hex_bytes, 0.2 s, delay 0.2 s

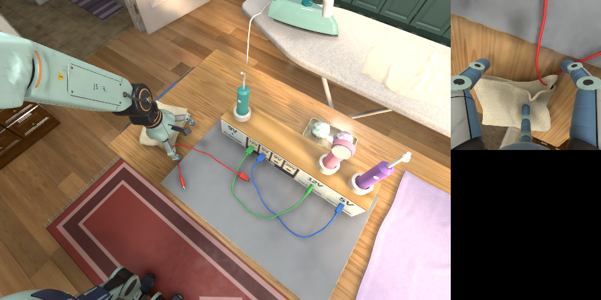R -186 633 370, 15 97 17, -75 23 -62, 123, tips 0 -73 147, 60 37 148, -57 33 148. Base. Camera 661, -3 89 45, 100 3 0

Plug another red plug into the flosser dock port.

7C085A7E67FD7AB6A50008007E97FF82280B7EF7DC8377E5800800800
